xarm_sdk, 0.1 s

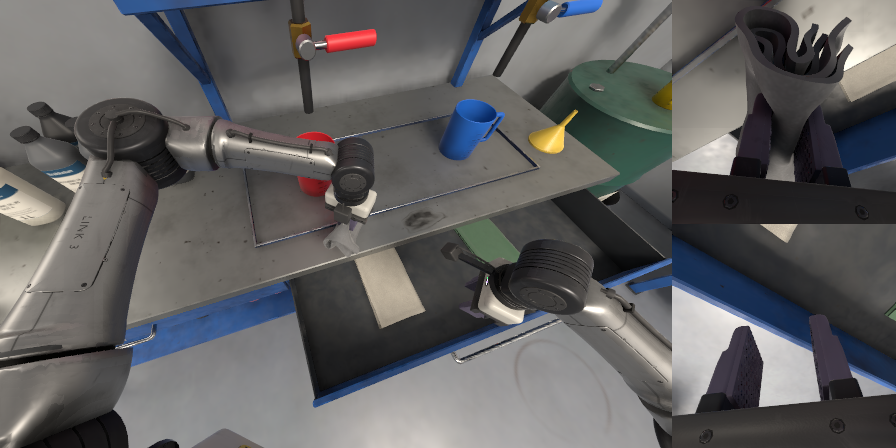R 410 -204 977, 4 4 -100, 98 -17 3, 38. L 499 89 983, 0 0 -100, -12 -99 0, 19. Base. Head 20 59. Camera 224 23 1439, 48 17 -86, 33 -94 0
right.set_servo_cartesian([410.1, -204.3, 977.0, 178.4, -2.4, 80.1])
right.set_gripper_position(341)
left.set_servo_cartesian([498.9, 89.4, 983.4, 179.9, 0.0, -6.8])
left.set_gripper_position(174)
base.move(0.0, 0.0, 0.0)
head.move(19.6, 59.5)

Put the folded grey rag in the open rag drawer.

right.set_servo_cartesian([408.0, -237.8, 966.9, 172.6, -4.3, 84.4])
right.set_gripper_position(0)
left.set_servo_cartesian([472.3, 77.8, 981.4, 179.9, 0.0, 0.2])
left.set_gripper_position(100)
